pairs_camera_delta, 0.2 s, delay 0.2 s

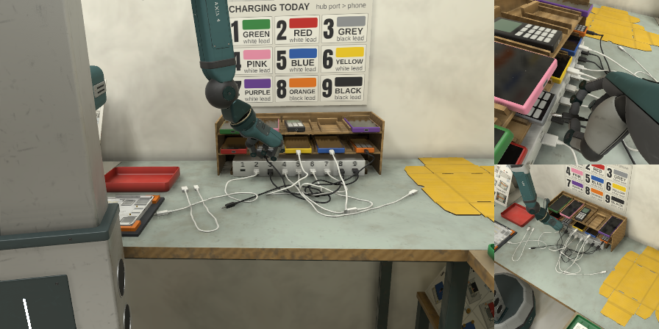R 47 -12 1076, -5 68 73, 98 19 -11, 0, tips 17 36 107, 25 54 108, 7 46 62. Base. Camera 1178, -3 -96 -29

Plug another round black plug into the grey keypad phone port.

position x=+4 y=-2 z=-1 grip=+1 thumb thumb_x=+4 thumb_y=+11 thumb_z=-6 index index_x=-4 index_y=-10 index_z=-6 middle middle_x=+0 middle_y=+0 middle_z=+0 | base forward=+0 left=+0 turn_left=+0.0
